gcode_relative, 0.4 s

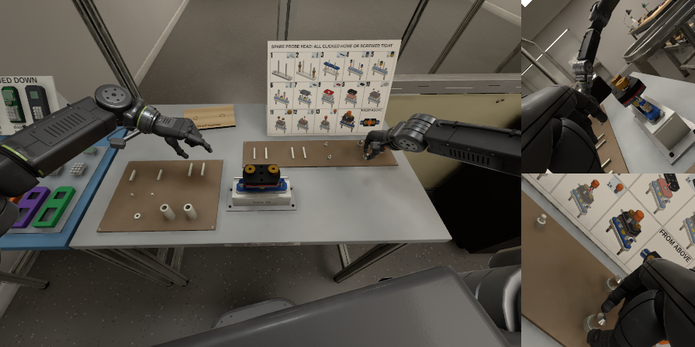R 494 -463 25, -1 -1 -100, 98 -21 -1, 12, tips 13 22 105, 13 56 105, 5 37 63, -8 34 56, -17 33 50. L 518 60 133, -15 -40 -90, 32 84 -43, 46, tips 12 1 103, 13 -79 103, 5 -36 62, -8 -33 55, -18 -32 50. Base. Head -13 53. Camera 126 -18 536, 58 -13 -80, -23 -97 0

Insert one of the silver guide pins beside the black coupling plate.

T1 G91 G1 X0.0 Y0.0 Z0.0 A0.0 B0.0 C0.0 S3.2
T1 M100 (thumb) -0.7 6.7 -0.4
T1 M100 (index) 0.1 -4.9 0.4
T2 G91 G1 X0.0 Y0.0 Z0.0 A0.0 B0.0 C0.0 S45.6
